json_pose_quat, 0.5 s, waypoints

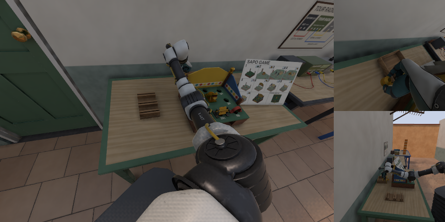R 506 -663 103, 3 10 -99, 4 -99 -9, 12, tips 15 27 124, 15 64 125, 6 45 63, -10 42 56, -22 42 51. Base. Head -46 46. Camera 116 -63 557, 38 -50 -78, -71 -70 10
{"arm": {"position": [0.506, -0.663, 0.103], "rotation": [0.048, -0.999, -0.021, -0.016], "gripper": 0.012, "thumb": [0.015, 0.027, 0.124], "index": [0.015, 0.064, 0.125], "middle": [0.006, 0.045, 0.063], "ring": [-0.010, 0.042, 0.056], "little": [-0.022, 0.042, 0.051]}, "base": [0.000, 0.000, 0.000], "head": [-0.800, 0.801]}

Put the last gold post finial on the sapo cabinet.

{"arm": {"position": [0.507, -0.663, 0.232], "rotation": [0.048, -0.998, -0.022, -0.021], "gripper": 0.000, "thumb": [0.016, 0.044, 0.120], "index": [0.017, 0.048, 0.120], "little": [-0.022, 0.041, 0.051]}}
